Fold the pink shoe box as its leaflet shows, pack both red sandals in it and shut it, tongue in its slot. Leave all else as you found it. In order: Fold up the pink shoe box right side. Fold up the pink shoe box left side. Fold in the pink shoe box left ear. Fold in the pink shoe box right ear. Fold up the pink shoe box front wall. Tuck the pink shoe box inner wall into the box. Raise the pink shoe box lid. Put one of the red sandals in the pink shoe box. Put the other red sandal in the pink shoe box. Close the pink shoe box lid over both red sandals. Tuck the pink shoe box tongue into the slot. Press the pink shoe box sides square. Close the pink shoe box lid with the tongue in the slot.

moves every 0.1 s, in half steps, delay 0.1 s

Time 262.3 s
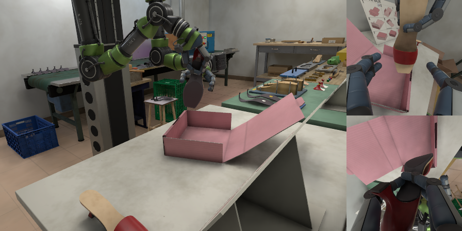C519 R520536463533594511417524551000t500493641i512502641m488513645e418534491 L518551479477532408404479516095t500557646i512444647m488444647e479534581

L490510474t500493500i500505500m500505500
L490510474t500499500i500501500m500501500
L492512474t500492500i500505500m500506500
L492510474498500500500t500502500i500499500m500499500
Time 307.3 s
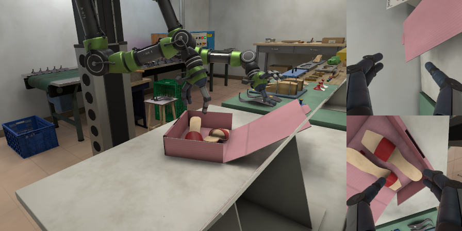C519 R515569465498599514444487582078t500452646i512547647m488547646e423528491 L596561480524511404498599511090t500554645i512447647m488447647e506523569

R458490512508546498500 L496510492
R460492512506548496500 L496510492
R462494510506548496500 L498508492502500500500
R464496510506548494500 L498508492
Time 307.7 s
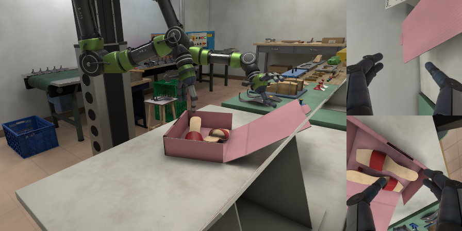C519 R508567467504598518468484594078t500452646i512547647m488547646e418529492 L596563478524511404498599511090t500554645i512447647m488447647e507522568

R468496508506546494500 L498506492
R470498508506546492500 L498506492
R474500506506546490500 L498506490
R476502504506546490500 L498506490500500498500
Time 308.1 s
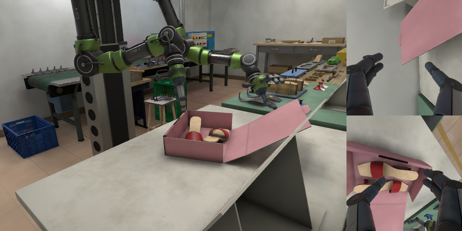C519 R502566468513597519495481598078t500452646i512547647m488547646e412529493 L596565477524512404498599512090t500554645i512447647m488447647e508522567

R480504502506546488500 L498506488
R482506500504546488500 L498506488
R484508496504546488500 L496504488
R486512496504546486500 L498502488
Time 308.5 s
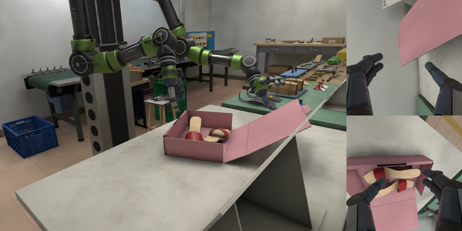C519 R499567468525595517520477595078t500452646i512547647m488547646e406528494 L596566475524512404498599512090t500554645i512447647m488447647e509521566

R490514494504544486500 L498502488
R490516496506544484500 L500502486
R492514498508544484500 L500502486
R492514502510544484500 L500500486
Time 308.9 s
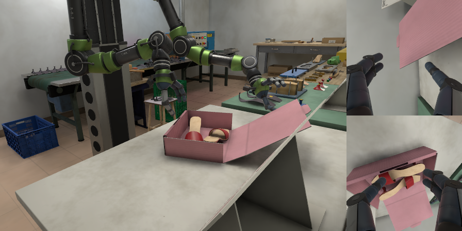C519 R498569467537592511543472586078t500452646i512547647m488547646e402528496 L596567472524512404499599512090t500554645i512447647m488447647e510521565

R492514502512544484500 L500500488
R492514502512544484500 L500500488
R492514502514542484500 L502500488
R492512502514542486500 L502500486
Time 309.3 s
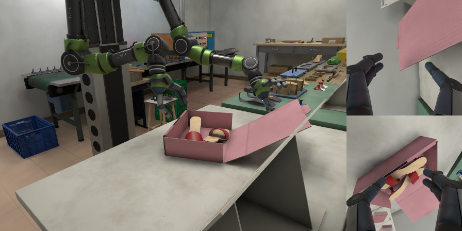C519 R497572467549587505562461568078t500452646i512547647m488547646e397527497 L597567470524512404499599512090t500554645i512447647m488447647e512520563

R490512500516542486500 L500500486
R486512500516544488500 L500502486
R484512500516544488500 L500502486
R486512500516544488500 L502502486
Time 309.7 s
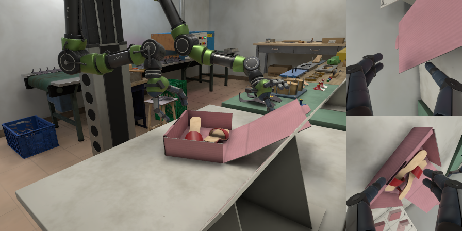C519 R496574467556583499573450546078t500452646i512547647m488547646e393527498 L597568467524512404499599512090t500554645i512447647m488447647e513519561

R486512500518542490500 L502500486
R484514502518542490500 L502498486
R484514504518544492500 L502498486
R480514502518544492500 L504498486
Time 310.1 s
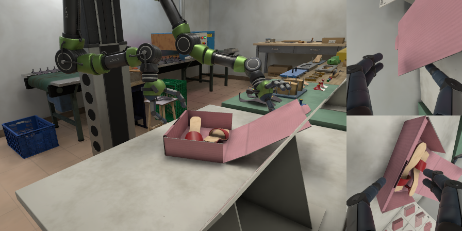C519 R494576467560580494578443524078t500452646i512547647m488547646e391526499 L598568465524512404499599512090t500554645i512447647m488447647e514518560

R478514500518544494500 L504500486
R476514500518544496500 L504500486
R476518502518542496500 L504500486
R480532502516538496500 L504500486
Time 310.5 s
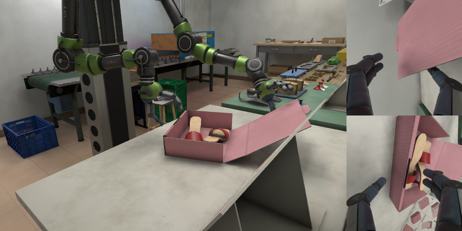C519 R490579467560578486579439497078t500452646i512547647m488547646e388525501 L599568462524511404499599511090t500554645i512447647m488447647e516516558

R484546502514530496500 L502498488
R490538500 L500500492
R494520500504508498500
hold
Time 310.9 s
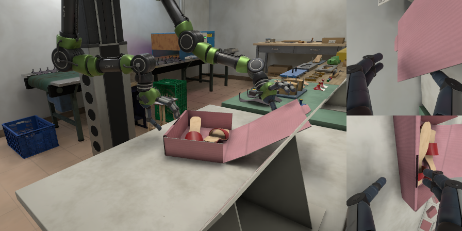C519 R488585467559579481575438476078t500452646i512547647m488547646e387525502 L599568460524512404499599512090t500554645i512447647m488447647e518514556

R498500502
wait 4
L496498500
hold
hold
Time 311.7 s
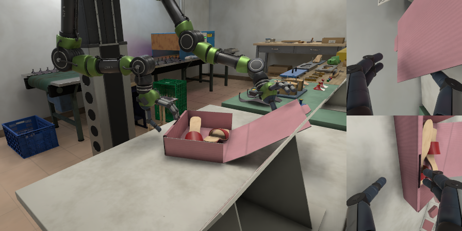C519 R487586467559579481575438476078t500452646i512547647m488547646e387525502 L599568460524512404499599512090t500554645i512447647m488447647e518515556

hold
R500506500
R502512502
R504514502
R504512502
